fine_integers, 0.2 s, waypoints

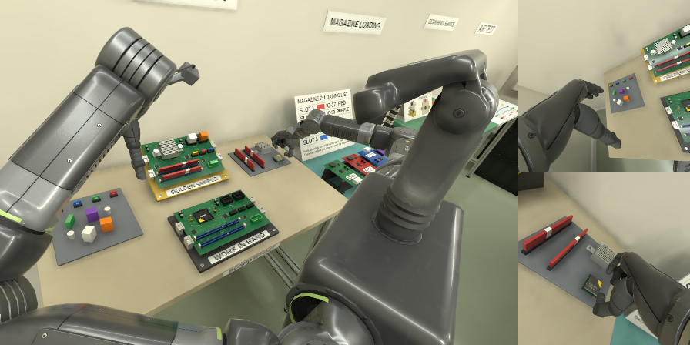R 465 -543 42, 0 0 -100, 97 -23 0, 27, tips 16 18 106, 16 76 107, 6 44 74, -10 40 66, -22 39 60. L 462 141 323, 0 0 -100, -100 0 0, 96, tips 15 12 123, 21 -106 124, 4 -106 125, -13 -107 122, -28 -104 102. Camera 53 357 638, 39 -71 -59, -80 -58 16
46539,-54308,4169,24595,19536,25,2653,1588,1816,10641,1626,7563,10700,598,4374,7400,-1001,4007,6583,-2165,3908,5981,46202,14121,32341,22195,-22184,-33,9600,1507,1200,12308,2108,-10566,12423,399,-10619,12530,-1253,-10690,12154,-2812,-10439,10221

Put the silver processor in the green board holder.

46611,-53284,2411,25259,18691,22,2663,1574,1700,10610,1612,7576,10703,598,4420,7432,-1027,4014,6596,-2065,3915,5946,46297,14143,32301,22175,-22195,-33,9600,1507,1200,12308,2108,-10566,12424,399,-10619,12530,-1253,-10690,12154,-2812,-10439,10221
